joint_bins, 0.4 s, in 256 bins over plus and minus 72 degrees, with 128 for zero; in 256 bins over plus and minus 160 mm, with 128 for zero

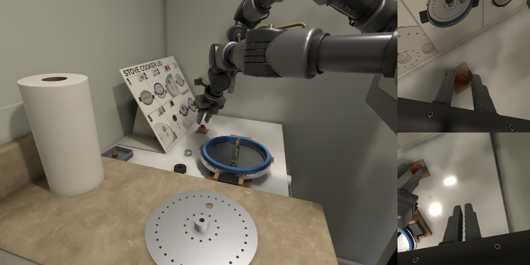R joints 120 -23 136 92 55 26 -156, 579 -257 161, 0 0 -100, 0 -100 0, 6. L joints 84 -18 -99 39 -58 -7 110, 654 -144 50, 34 -25 -91, -61 -79 0, 27. Torso joints 749. Base. Camera 360 645 391, 33 -84 -43, -92 -38 4

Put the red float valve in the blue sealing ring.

128 128 128 128 128 128 128 19 126 129 128 128 130 127 127 96 128 128 128 128
